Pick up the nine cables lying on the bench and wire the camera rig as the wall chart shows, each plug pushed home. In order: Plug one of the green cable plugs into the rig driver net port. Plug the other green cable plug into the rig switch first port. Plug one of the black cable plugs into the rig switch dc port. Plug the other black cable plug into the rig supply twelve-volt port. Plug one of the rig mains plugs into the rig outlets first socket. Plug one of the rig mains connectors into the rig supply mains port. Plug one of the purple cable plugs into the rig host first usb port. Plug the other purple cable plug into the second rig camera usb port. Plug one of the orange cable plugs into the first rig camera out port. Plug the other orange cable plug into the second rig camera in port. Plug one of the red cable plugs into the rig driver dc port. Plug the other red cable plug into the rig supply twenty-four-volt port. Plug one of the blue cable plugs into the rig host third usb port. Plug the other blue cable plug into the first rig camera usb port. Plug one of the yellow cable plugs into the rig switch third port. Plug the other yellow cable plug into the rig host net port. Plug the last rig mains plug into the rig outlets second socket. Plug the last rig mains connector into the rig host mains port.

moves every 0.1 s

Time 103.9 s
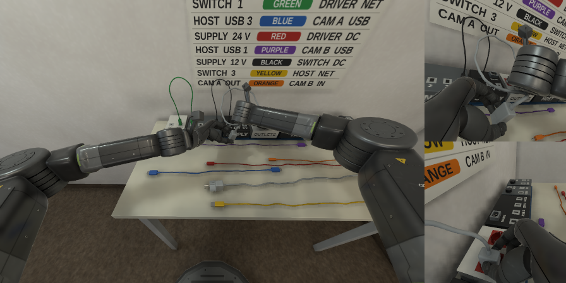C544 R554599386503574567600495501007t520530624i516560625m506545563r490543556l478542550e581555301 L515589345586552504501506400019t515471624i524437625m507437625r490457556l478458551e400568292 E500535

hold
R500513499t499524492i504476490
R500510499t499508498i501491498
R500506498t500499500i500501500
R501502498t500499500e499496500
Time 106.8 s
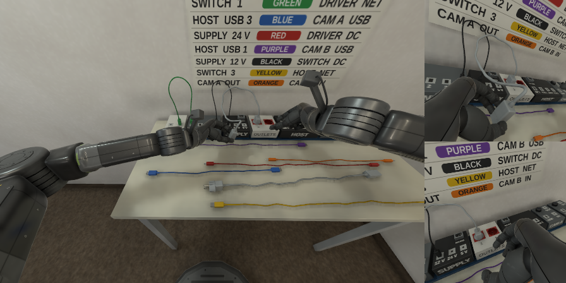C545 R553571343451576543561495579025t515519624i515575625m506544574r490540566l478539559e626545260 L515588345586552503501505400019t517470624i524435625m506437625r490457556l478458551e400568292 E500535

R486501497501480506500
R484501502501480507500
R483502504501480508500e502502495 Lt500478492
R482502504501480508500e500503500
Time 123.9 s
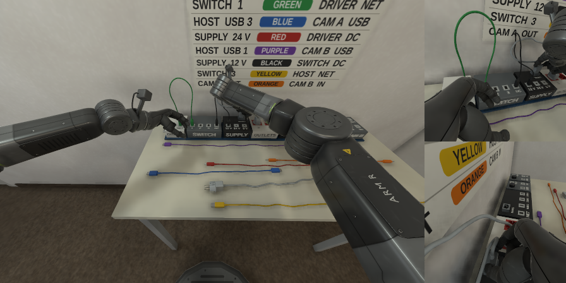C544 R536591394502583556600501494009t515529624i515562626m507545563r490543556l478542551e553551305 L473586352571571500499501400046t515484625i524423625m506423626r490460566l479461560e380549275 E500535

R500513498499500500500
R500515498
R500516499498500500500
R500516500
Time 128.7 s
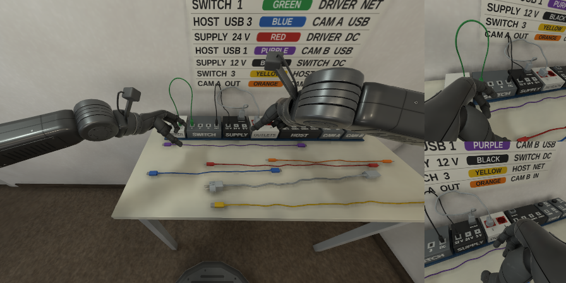C544 R535565336457584534563501577028t515517624i515576625m506544574r490540566l479539559e613539278 L473579340571571500499501400061t515503625i519403626m505452596r490460566l479461560e375546268 E500535

Li496492498m501505479
Lm500501492
Lt500501500m500500497
hold
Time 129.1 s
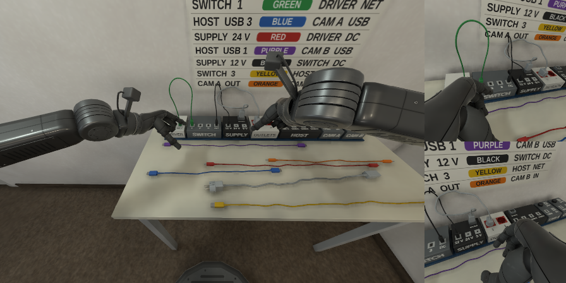C544 R535565336457584534563501577028t515517624i515576625m506544574r490540566l479539559e613539278 L473579340571571500499501400071t515512623i515395624m506457575r490460566l479461560e375546268 E500535

hold
R507501502499499497500t499503500i500497500 L497500500501501503500t500495502i500503501
R516503506497497493500t499505500i500495500 L493501501501502507500t500497501
R529506511495495488500t500505500i500495500 L488501503502503512500t500490503i500510503m500500498r500500498l500499498
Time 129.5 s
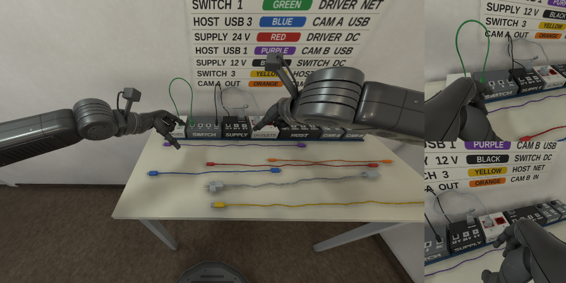C544 R538566337460586532562500578024t515519624i515574625m506544574r490540566l479539559e614539277 L472580340568573500498502400068t515509624i515397625m506456574r490460566l479461560e375545268 E500535

R538508514495494485500t500505500i500496500 L485502505503505516500t500498501i500502501m500501500r500500501l500500499
R543510517494493482500t501506499i501493499r500500499 L483503506504505519500r500500501
R545511518494492481500t500501500i500498500r500501500e509501489 L482503505504506520500m500500501l500500501
R545511518493492480500t500505499i500494499e507499491 L482503506504505520500
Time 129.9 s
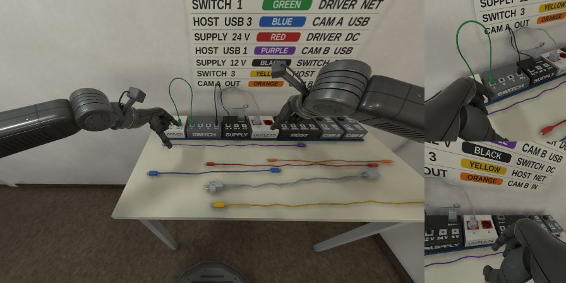C544 R553570343478595522554493584015t515525624i516568625m506544574r490540566l479539559e618540273 L464582342549587500491505401063t515507625i515401626m506457574r490460566l479461559e376543268 E500535

R544510517494492481500t500499500i500502500e506500492 L482503506504506520500
R543509517494493481500i500502500e504501495 L482502506505506520500
R542510516494493481500e502500497 L482504505504505520500
R539511515494492480500 L483505505504505520500
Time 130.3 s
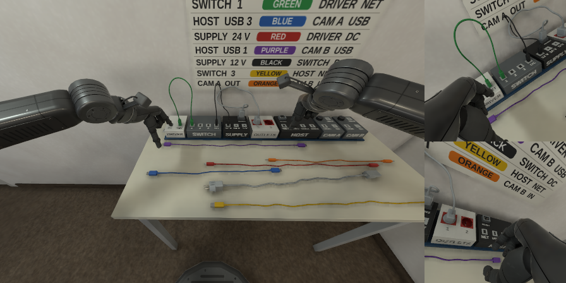C544 R571575350501599512542489590017t515525624i516570625m506544574r490541566l479539559e620540270 L456584345525597502482507402064t515507624i515401626m506456574r490460566l478461560e377539270 E500535

R536512514494492480500 L486505506504505520500
R528515512494492481500 L490506504504506520500
R521516510494493481500 L493507503504506520500
R515517507494492481500 L495507502504505520500
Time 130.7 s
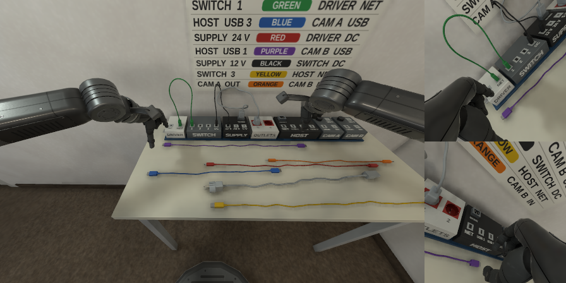C544 R584581355526596504529488595017t515524624i516570625m506544574r490541566l479539559e619541272 L451587348498600507472506404064t515507624i515401626m506456574r490460566l478461560e380537273 E500535

R513517506494492480500 L495508501504505520500e512491512
R512517505494492481500 L496507500505505520500e512490510
R512518506494493481500e492502511 L495508499505506520500e511491511
R514518506493493481500e492501510 L495509500504506520500
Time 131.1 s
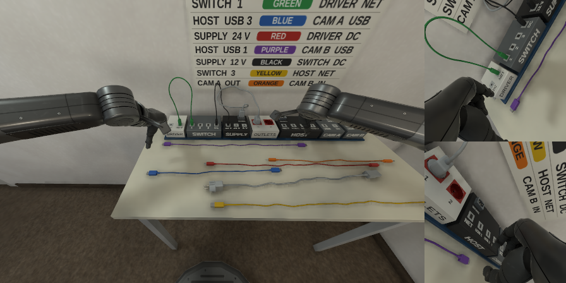C545 R589587357550587500516490598017t515524624i516570625m506544574r490541566l479539559e616542275 L448590348473595513465503407064t515507624i515401626m506456574r490460566l478461560e385533277 E500535

R514516507494492480500e491500510 L495509501504505520500
R513519505494492481500 L495511500504505519500
R511522503494493482500 L495514499504505518500
R507528502494494484500 L496522499503505517500
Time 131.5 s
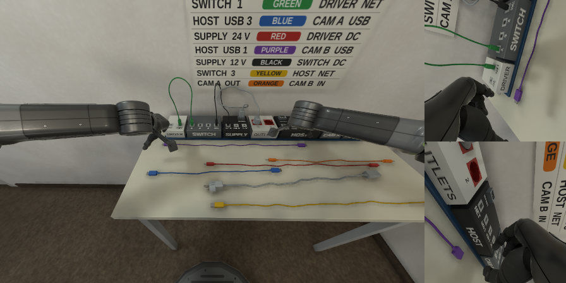C544 R595595360570571499505497600017t515524624i516570625m506544574r490541566l479539559e614543278 L445594349451584521458498409064t515507624i515401626m506456574r490460566l478461560e390532281 E500535

R503531501495494486500 L498528500503504515500
R500529500497495490500 L500527500502503511500
R499522499498497493500 L501521500501502507500
R499511498 L500511499
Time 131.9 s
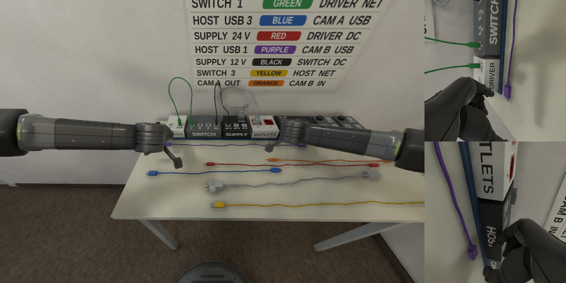C545 R596605360580560500498502600017t515524624i516570625m506544574r490541566l479539559e611548281 L444604349439575525455493411064t515507624i515401626m506456574r490460566l478461560e394535286 E500535

Re497499503
Le501497500
hold
hold
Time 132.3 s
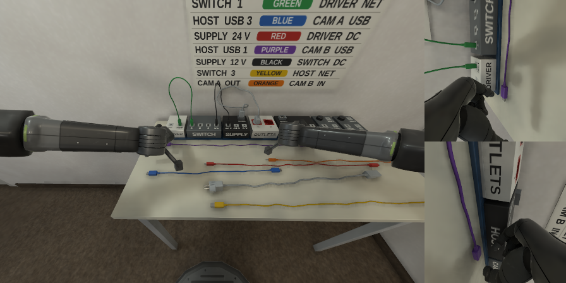C544 R596607360581559501498502600017t515524624i515570625m506544574r490541566l479539559e610547282 L444605349438574526454493411064t515507624i515401626m506456574r490460566l478461560e395535287 E500535

R500500499
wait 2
R499498500 L499499499
Ri499500500 L498499500
hold
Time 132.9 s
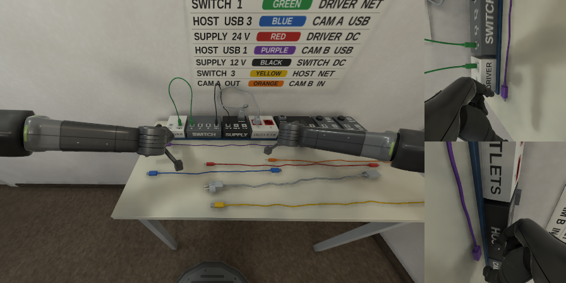C544 R596607360581559500498502600017t515524624i515569625m506544574r490541566l479539559e610548283 L444605349438574526454493411064t515507624i515401626m506456574r490460566l478461560e395535287 E500535

R499499499
R499499499
hold
L500501500
L500505504501500500500
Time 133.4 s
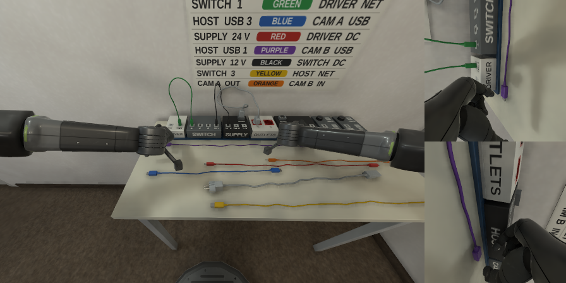C544 R596607360581559501498502600017t515524624i515570625m506544574r490541566l479539559e610548283 L444606350438574526455493411064t515507624i515401626m506456574r490460566l478461560e395535287 E500535

L500509508
L500512510
L500513508
L500512504
